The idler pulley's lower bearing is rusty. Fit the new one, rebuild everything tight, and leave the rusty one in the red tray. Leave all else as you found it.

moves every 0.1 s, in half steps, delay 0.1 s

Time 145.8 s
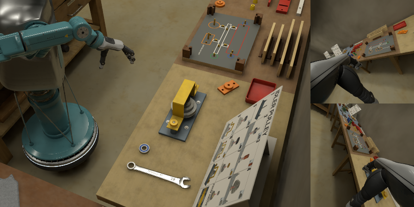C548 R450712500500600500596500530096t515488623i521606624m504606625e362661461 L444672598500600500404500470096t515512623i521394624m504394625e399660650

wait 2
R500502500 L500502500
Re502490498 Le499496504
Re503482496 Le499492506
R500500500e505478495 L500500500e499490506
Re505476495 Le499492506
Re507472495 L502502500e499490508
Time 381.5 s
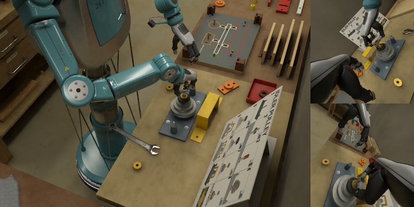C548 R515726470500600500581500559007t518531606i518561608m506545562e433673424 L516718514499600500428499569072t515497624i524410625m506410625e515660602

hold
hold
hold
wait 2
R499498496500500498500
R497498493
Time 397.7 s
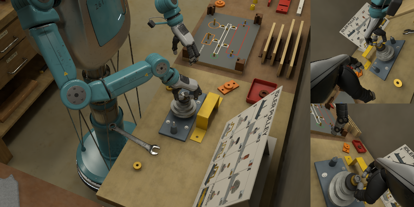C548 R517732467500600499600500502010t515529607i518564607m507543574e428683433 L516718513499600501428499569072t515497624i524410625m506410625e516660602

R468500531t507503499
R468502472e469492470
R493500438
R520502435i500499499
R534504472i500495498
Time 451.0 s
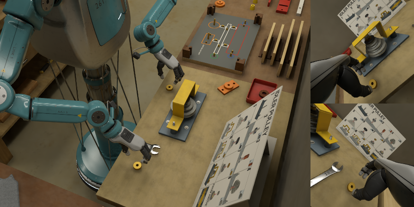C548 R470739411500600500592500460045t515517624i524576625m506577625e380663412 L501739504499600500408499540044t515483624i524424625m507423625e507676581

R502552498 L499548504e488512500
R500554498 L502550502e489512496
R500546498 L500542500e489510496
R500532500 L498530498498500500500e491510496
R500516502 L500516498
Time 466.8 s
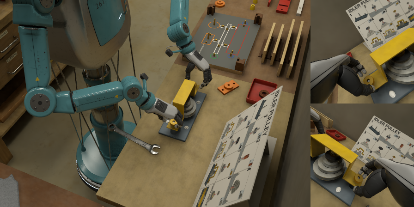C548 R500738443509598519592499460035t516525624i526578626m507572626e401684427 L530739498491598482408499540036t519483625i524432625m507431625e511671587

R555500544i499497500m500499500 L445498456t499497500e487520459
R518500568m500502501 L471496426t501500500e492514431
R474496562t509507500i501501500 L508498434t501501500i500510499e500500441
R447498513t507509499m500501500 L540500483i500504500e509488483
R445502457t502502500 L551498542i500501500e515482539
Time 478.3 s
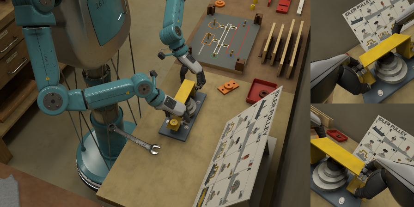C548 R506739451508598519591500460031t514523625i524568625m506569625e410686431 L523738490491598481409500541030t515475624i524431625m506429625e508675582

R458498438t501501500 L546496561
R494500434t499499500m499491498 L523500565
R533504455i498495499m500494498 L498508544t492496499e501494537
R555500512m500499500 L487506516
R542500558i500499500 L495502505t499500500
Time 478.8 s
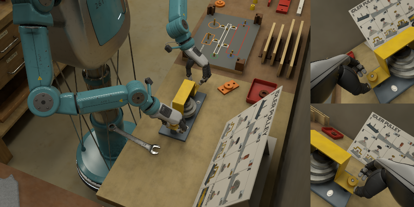C548 R505738440509598519591500459030t515524625i524569625m506569625e406683425 L528738500491598480409500541029t515475624i524431625m506431625e510672590

R500498569t505502500e506520523
R465496549t513508500
R448502483 Lt501500500
R456502437t501502500
R479504435t499500500m499491498
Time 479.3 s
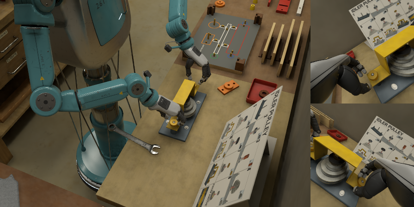C548 R502738447509598519592499460034t516525624i524570626m507576627e405685428 L528738501491598480409500541030t515476624i524431625m506431625e510672591

R503510462
R515504486m500499500
hold
Rm500501500
hold
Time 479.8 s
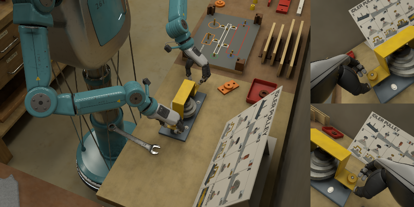C548 R501738440508598519591500459030t515524624i524569625m506569625e403682424 L528738500491598481409500541029t515476624i524431625m506431625e510672591

hold
hold
hold
hold
R517502495 L482502507
R535502496 L466504506502500498500
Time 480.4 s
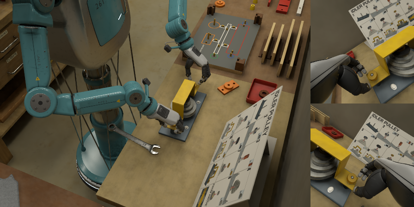C548 R501738440509598519591500459030t515524624i524569625m506569625e403682424 L528738500491598481409500541029t515476624i524431625m506431625e510672591

R545502531 L461504471
R537502566 L466504431e490514431
R497500573 L493502426i500507499
R457500559t518504502 L524498456i500508498
R446496505t523507502 L549500523i500502499
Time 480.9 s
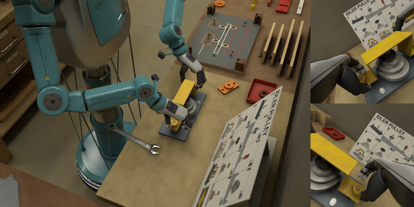C548 R507739446507598518591501460035t498519622i524569625m506569625e410685429 L522739491492598482409500541031t515475624i524430626m506428626e508675582

R457498444t506503500e455468455 L539500566i500499500
R498500431t499500500m499490498e497470461 L502500567t496497500
R537506452t496499500e537490488 L463500536t495493499
R556502514m500498500 L447504480
R537502566m500501500 L460502438t500499500i500502500e491514439
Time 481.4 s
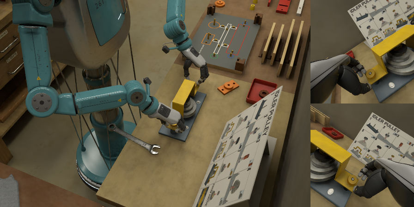C548 R504738440509598519591500459029t516525624i524569625m506569625e406682424 L525738501492598481409500541031t515476624i524429625m506431625e508674591

R495500574t505502500m500501500 L487502428i501508499e498504433
R457502555t518504502 L519500453i500509499e505494458
R451500491t519506501 L547500521i500502500m501504499e514486515
R461504436t504502500 L544498563i500499500m500501500e516482560
R494506430t499500500m499490498 L519500562
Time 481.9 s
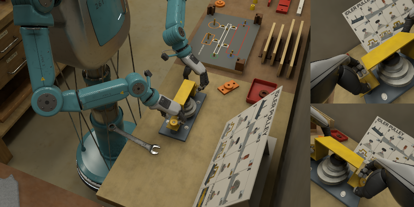C548 R502738449509598519592499460034t517524625i524569625m507578627e405685428 L526739492491598481409500541031t518477625i524432625m507431625e509674583

R530508459 L496500536t496494499i500499500
R552502517m500499500 L487502514m500499500
R539502564t499500500 Lt500499500
R502502569m500501500 L500500502t501500500
R471502550t513505501
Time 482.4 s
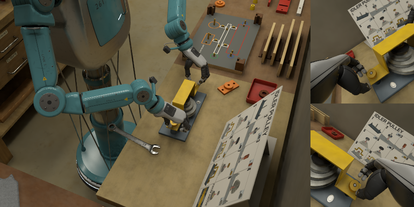C548 R507739444508598518591501459034t504520624i524569625m506568625e410685428 L527739501492598482409500541029t515475624i524431625m506431625e509673591

R454502486t507506500 Lt500501500
R456502441t501502500
R478504439m499491498
R499506459t499500500m499490497
R511500484m500496499
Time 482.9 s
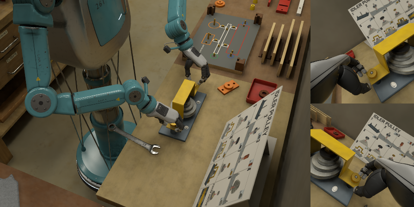C548 R500740442509598519591500459032t516525625i524571626m507572626e403683425 L527739501492598482409500541030t515476624i524431625m506430625e509673591

Rm500501500
hold
hold
hold
hold
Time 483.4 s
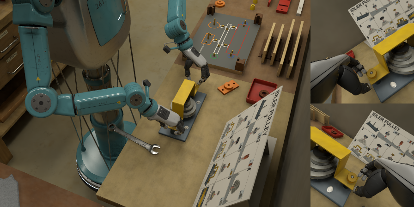C548 R501740439509598519591500459030t515525625i524569625m506569625e404682424 L527739501492598482409500541030t515476624i524431625m506430625e509673591

R515498495 L485498503
R531496497e531496499 L469496501500500502500
R541496534 L462498465
R536498572 L467500425498500502500
R496498577t505501500 L488500421498502502500i501507499
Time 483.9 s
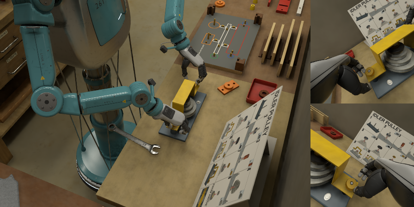C548 R507739441508598518591500459031t510524624i524569625m506569625e409683426 L524738500492598482408500540033t515476624i523425626m506430625e508674590

R456498561t518502501 L521500453m501505500e508492457
R449498503502500498500t522506501 L551498521m500503500e520480514
R462504442t505502500 L545498567i500500501e516480560
R499506427t499500500m499489498 L506500568e502492565
R534508447m500490498 L471500539t494492499e493504541
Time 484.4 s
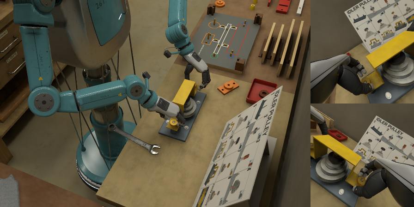C548 R501738446510598520592499461035t519525624i526573626m507576627e404683426 L528739495491598481409499541037t520483625i524431625m506431626e509673586

R553502512t498500500m500498499 L450506483e488518488
R538502562m500501500 L464504441t500499500i500501499e488518443
R495500570 L490502431i500506499e495506436
R459498556t517504502 L526498458i500505499
R447498492t515508500 L549496521i500501500m500503499
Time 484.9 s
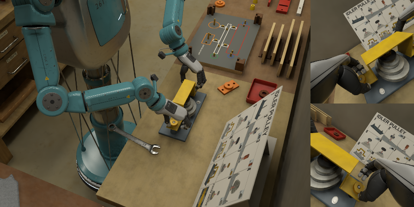C548 R506739448507598519592501460035t505519624i524569625m506569625e410685428 L522739491491598481409500540031t515476625i524430626m506429626e507675582

R453500443t503502500 L540494562m500501500
R489502435t499500500m499490498 L519496564m501500500
R528504458t497499500i497492499m500493498 L499496540t493490498m500499500
R551500519i499495499m500499500 L487502514t498496499
R541498566i500499500 Lt500499500
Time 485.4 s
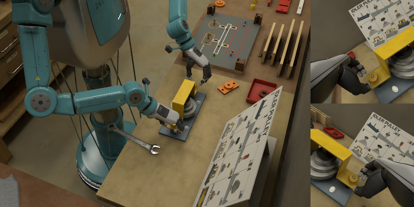C548 R503739440508598519592500460030t516525624i524570625m506569625e405682424 L528738500491598481409500540030t515476625i524431626m507431625e509673591

R501498571e506520525
R466496543t508507500
R447500480t502503500 L500498500
R455500435
R477504427m498489497
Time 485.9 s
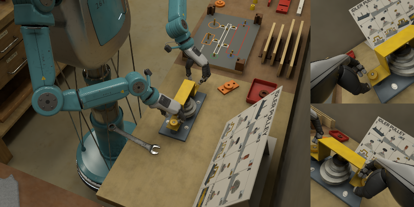C548 R502738451509598520592499461035t516525624i524569625m509579628e405685427 L528738501491598481409500540029t515475624i524431626m506431625e509673591

R498510453m499488497
R510508479i498496499m500498499
Rm500501500
hold
L498500500
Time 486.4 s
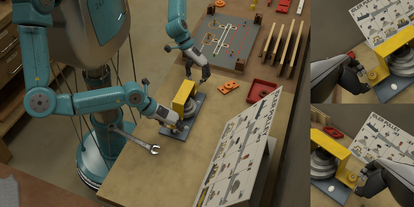C548 R501738440508598519592500460029t515525624i524569625m507568625e403681423 L528738501491598481409500540029t515475624i524431626m506431625e509673591

hold
hold
hold
hold
R504502509492482501500t500497500i500503500m500503500 L493502484513478496500t500503500i500497500m500498500e496508453
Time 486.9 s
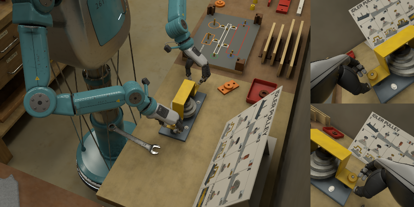C548 R501738440508598519592500460029t515525624i523569625m507569625e403681423 L528738501491598481409500540029t515475624i524431626m506431625e509673591

R511502518483462503500t500494500i500506500m500506500 L487504469525458494500t500506500i500494500m500494500
R513502521481452505500 L484502463528452493500m500495500
R510502522481450505500 L487502471526458492500
R510502522481456503500 L493500484515474495500
R509500520484464501500 L497500495
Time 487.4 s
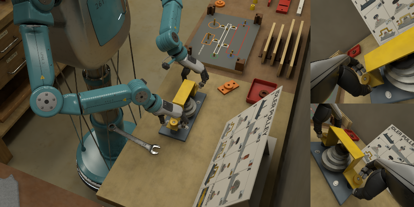C548 R503739445501600506600499494041t515519624i524574625m507575625e409678420 L525739494499600499400499509040t515481624i524425626m506425625e504677572

R506500513492478501500 L500500500502498500500
hold
hold
hold
hold
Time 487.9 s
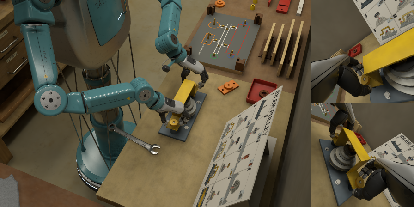C548 R504739446500600500600500508041t515519624i524575625m507575625e412677419 L525739494499600500400499506041t515481624i524425626m506425625e503677568

hold
Rt500506500i500496500m500496500 Lt500494500i500506500m500505500
hold
Rt500506500i500496500m500496500 Lt500494500i500506500m500505500
Rt500505500i500496500m500496500 Lt500495500i500506500m500505500
Rt500504500i500496500m500496500 Lt500501500i500506500m500505500
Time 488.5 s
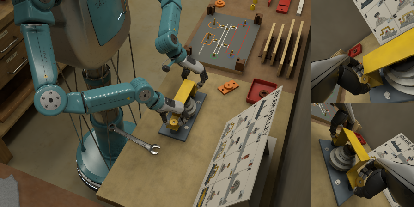C548 R504739446500600500600500508031t515525625i523571625m507571625e412677419 L525739494499600500400499507030t515476625i524431626m506430625e503677568

Rt500504500i500496500m500496500 Lt500501500i500506500m500505500
Rt499500500i500496500m500501500 Li500501500m500505500
Rt500501499i500501500m500499500 Lm500502500
Rt501513496i499496499m500495498 Lt501487497i499507498m500504498
Rt502524492i499491497m499489496 Lt502478494i498512496m500508496
Rt502527490i499488496m499488495
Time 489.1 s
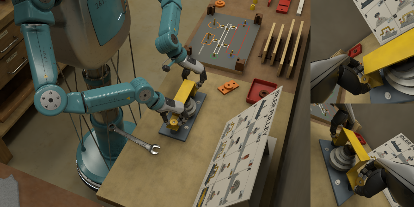C548 R503739447500600500600500508024t516529624i523567625m507568625e412677419 L525739494499600500400499507023t515475624i524436626m506436625e503677568

Rt502525491i499488496m499487495 Lt502478494i498512496m499509496
Rt502525491
Rt502528489i498487496m500486495 L500500502t501478493i498512496m499510496
Lt501477492i498513495
Lt502474491i497515495m500512495
Lt502471489i497516494m500514494
R502500500500510500500 L500500502500510500500
R502500498500528500500 L500500502500526500500
R500500498500540500500 L500500502500540500500
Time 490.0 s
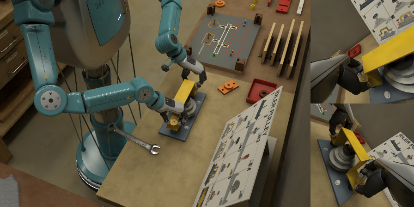C548 R504739447500600501600500502021t515530624i524565624m507567625e412677420 L525739494499600500401500512020t516472624i524437625m506436625e504677569

R500500498500544500500 L500500500500544500500e525482533
R502500498500546500500e505526531 L500500500500546500500
R502500498498546500500t507528489 L500500498500546500500
R502500498498546500500 L500500498500546500500t497472489i497517494
R502500498500546500500t511528489 L498500498500546500500
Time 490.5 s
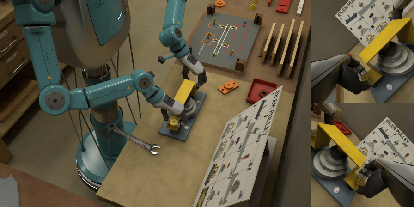C548 R504739447500600501593500463020t510530623i525564624m507567625e412684428 L525739494500600500413500549019t521472624i524437625m505438624e509673577

R500498498500538500500 L498500498500538500500t493472489m501511495
R500500498500526502500 L498500498500526502500
R501500496500520502500t514528489m499485494 L498500498500520502500
R500500500500500500500 L500500500500500500500
Lt491472489m500510495
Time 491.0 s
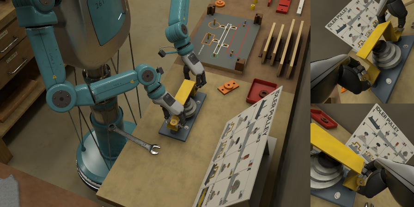C548 R504739447500600501581501441020t509530623i525564624m507567625e414689436 L526739494500600500428500570020t521472624i524436625m506438624e512669582

Rt515529488 L498500498
R500500500
hold
Lt491472489i497517494
R500500500500512500500
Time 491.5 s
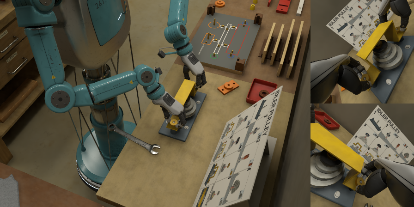C548 R504739447500600501583500445021t512530624i525564624m507567625e414689435 L525739494500600500425500567020t520472624i524437625m506438624e512670581

R500500500500530500500t514529488i496488496m498485493
R500500500500542500500
R498500500500544500500 Lt491472489
R495500495500534502500t502522491m500483493
R491502496500518502500t492512496i499490497m501485495
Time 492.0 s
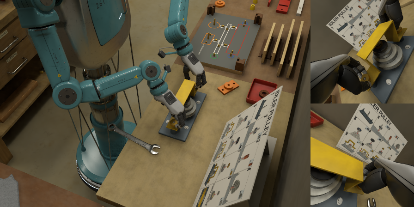C548 R505739447501600501565500424000t527552616i522560623m505566624e417692442 L525739494500600500425499567020t518473624i525437625m506438624e512670581

Rt492505499m500486495
Rt492507497i499490497m499485494 Lt491471488i497516494m500510496
R498500500500500500500t492508497i499489497m499484494
Rt492508496i499489496
Rt493509496i499489496m500484494
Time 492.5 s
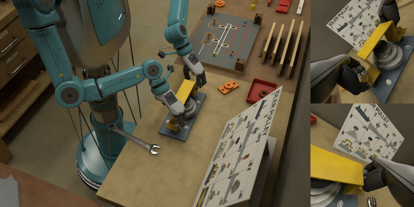C548 R506739447502600501562500421000t526552617i523558624m506563625e419692444 L525739494500600500425500566021t516473624i524437625m505438624e512670581

Rt493511495i498488496m499484493
Rm499484493
hold
R498500500500500500500t494510495i499486495m500485493
Lt492471489
R497500504t495511495
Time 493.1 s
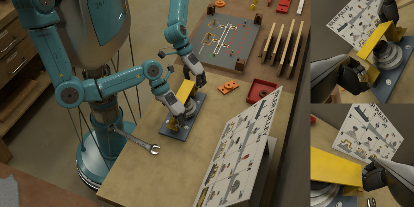C548 R506738446503600501561499421000t524553618i522559625m506560625e419692444 L525739494500600500425500566021t516473624i524437625m505438624e512670581

Rm498487494
Ri498485494m498487494
R493500507t495508496i498487495m499489495
R484504509501500504500t493493502i499497498m501500498 Lt507475492i497519494m500511496
R480506511501500506500t492473506i500511500m501513500 Lt517482495m500511496
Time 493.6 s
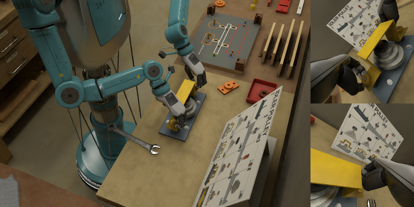C548 R507739446503600501561499421000t523553618i524560625m506558625e419692443 L526739494500600500425500567005t499460619i524439625m506442623e512670581

Rt492464506i501516500m500517500
Rt490458507i500514500m500517500 Lt514491497i496516494m499512495
Rt491457505m500508500 Lt513490497i495517494
Rt493463502 Li495518494m499513494
Rt493465502m500499501 Lt513489496i495519493m499514494
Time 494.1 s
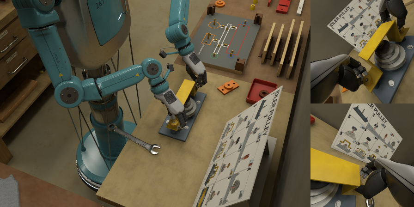C548 R505737446502600501561499420031t518531621i524576625m507577625e419692444 L527738494501600500426501567000t504450616i526442626m506443624e512670581

R495504503498498500500t499494501 Lt513488496
Rt502512501 Lt513487495i494519492m498515493
R498498500500490500500t503516501
R498500500500470500500 Lt512487495i492519493m497516493
R496500499500452500500 Lt512487495
